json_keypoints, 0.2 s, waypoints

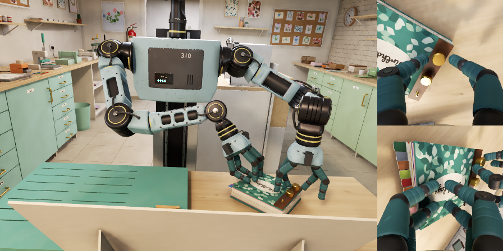R 395 248 53, 39 51 -77, 47 61 64, 7, tips 19 -9 129, 19 14 131, -19 14 131, -19 -9 129. L 454 358 58, 0 0 -100, 25 97 0, 27, tips 18 20 131, 19 -24 131, -19 -56 131, -19 56 131. Base. Camera 1062 40 441, -94 2 -33, 0 100 4
{"right": {"points": [348.0, 187.0, 145.5, 388.7, 239.8, 44.8, 401.2, 255.9, 61.8], "thumb": [18.6, -8.6, 129.0], "index": [18.6, 14.1, 130.6], "middle": [-18.6, 14.3, 130.8], "ring": [-18.6, -8.9, 128.5]}, "left": {"points": [453.8, 357.6, 178.0, 459.8, 381.2, 58.1, 448.2, 335.2, 57.9], "thumb": [18.2, 19.9, 131.1], "index": [18.6, -23.8, 131.0], "middle": [-18.6, -56.0, 130.7], "ring": [-18.6, 56.1, 131.0]}, "base": [0.0, 0.0, 0.000]}

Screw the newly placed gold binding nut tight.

{"right": {"points": [348.6, 187.2, 141.8, 388.2, 237.8, 39.1, 403.5, 257.5, 59.9], "thumb": [18.6, -14.6, 131.3], "index": [18.6, 13.6, 130.7], "middle": [-18.6, 14.4, 130.8], "ring": [-18.6, -13.6, 130.4]}, "left": {"points": [454.5, 357.3, 177.0, 460.5, 381.0, 57.2, 448.8, 334.9, 56.9], "thumb": [18.2, 19.8, 131.2], "index": [18.6, -23.9, 130.9], "middle": [-18.6, -56.5, 130.6], "ring": [-18.6, 56.3, 130.9]}, "base": [0.1, 0.1, 0.000]}
